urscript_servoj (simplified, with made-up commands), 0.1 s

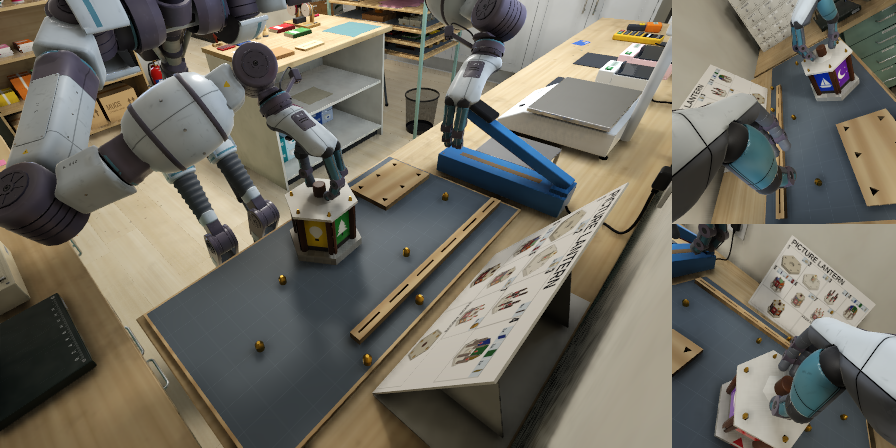R joints 89 37 -64 124 39 -95 65, 666 -37 169, 2 0 -100, 99 10 2, 42, tips 22 27 153, 30 89 154, 6 89 154. L joints 126 54 -104 85 126 -58 -55, 790 275 194, 0 0 -100, -27 96 0, 26, tips 21 -34 153, 30 -81 154, 6 -81 154. Torso joints 432. Base. Camera 1161 -437 610, -57 49 -66, 70 71 -7
right: servoj([1.5580, 0.6499, -1.1109, 2.1603, 0.6767, -1.6558, 1.1399])
right: rq_move(165)
right: set_thumb([0.022, 0.027, 0.153])
right: set_index([0.030, 0.089, 0.154])
right: set_middle([0.006, 0.089, 0.154])
left: servoj([2.1974, 0.9432, -1.8218, 1.4753, 2.1929, -1.0186, -0.9659])
left: rq_move(198)
left: set_thumb([0.021, -0.034, 0.153])
left: set_index([0.030, -0.081, 0.154])
left: set_middle([0.006, -0.081, 0.154])
set_torso([0.432])
set_base([0.000, 0.000, 0.0000])

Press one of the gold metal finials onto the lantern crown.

right: servoj([1.5742, 0.6450, -1.0961, 2.1632, 0.6975, -1.6756, 1.1364])
left: set_thumb([0.021, -0.034, 0.154])
left: set_index([0.030, -0.081, 0.155])
set_base([0.000, 0.000, -0.0001])
